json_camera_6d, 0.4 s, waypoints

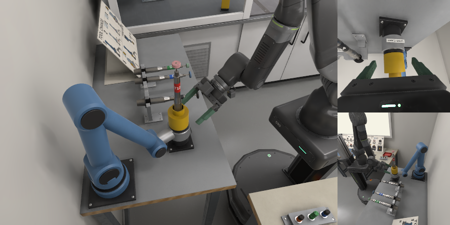R 83 -6 810, -70 68 22, 44 65 -62, 101. Camera 758, -6 -66 -75
{"arm": {"position": [0.083, -0.006, 0.810], "rotation": [0.563, 0.339, 0.754, 0.437, 0.652, -0.620], "gripper": 0.101}}

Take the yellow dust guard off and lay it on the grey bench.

{"arm": {"position": [0.028, 0.020, 0.797], "rotation": [0.564, 0.340, 0.753, 0.436, 0.652, -0.620], "gripper": 0.101}}
